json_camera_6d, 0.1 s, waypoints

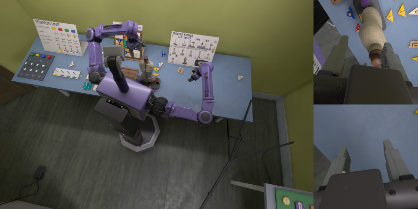R 281 -216 1247, -26 13 96, 64 -72 27, 57. L -150 -374 1120, 1 36 93, 71 -67 24, 56. Base. Camera 1331, -1 -36 -93
{"right": {"position": [0.281, -0.216, 1.247], "rotation": [-0.722, -0.686, -0.097, 0.644, -0.716, 0.271], "gripper": 0.057}, "left": {"position": [-0.150, -0.374, 1.120], "rotation": [-0.709, -0.656, 0.258, 0.705, -0.666, 0.244], "gripper": 0.056}, "base": [0.000, 0.000, 0.000]}

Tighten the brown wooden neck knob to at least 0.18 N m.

{"right": {"position": [0.281, -0.215, 1.247], "rotation": [-0.722, -0.685, -0.096, 0.644, -0.716, 0.271], "gripper": 0.057}, "left": {"position": [-0.219, -0.385, 1.125], "rotation": [-0.714, -0.652, 0.254, 0.700, -0.669, 0.250], "gripper": 0.056}, "base": [0.000, 0.000, 0.000]}
